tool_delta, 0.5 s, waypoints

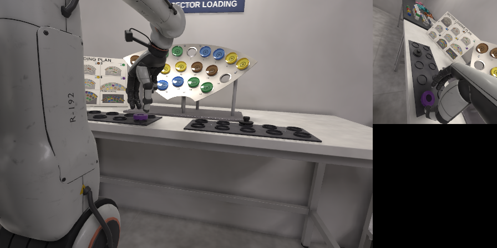R -159 92 728, 0 100 1, -62 0 79, 61, tips 22 25 176, 33 108 178, 9 107 178, -14 57 94, -30 55 85. Base. Camera 1007, 1 21 98, 100 -5 0

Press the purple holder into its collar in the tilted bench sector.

R501500527500500500484t500506500i500491500m500490500r500500500l500500500
